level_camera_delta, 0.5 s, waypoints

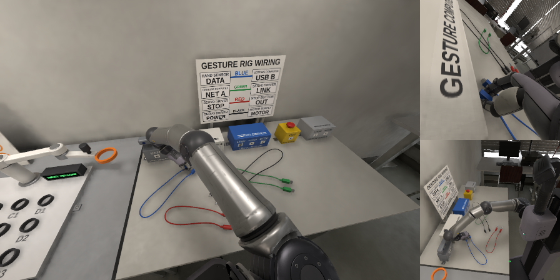R -111 543 391, 17 98 5, 81 -10 -58, 7, tips 13 31 103, 20 50 105, 5 51 104, -8 34 51. Base. Camera 559, 0 69 72, 100 0 0

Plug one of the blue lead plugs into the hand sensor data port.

R500456500500501500493t502514494i499491497m500493497r500501498 B500501500
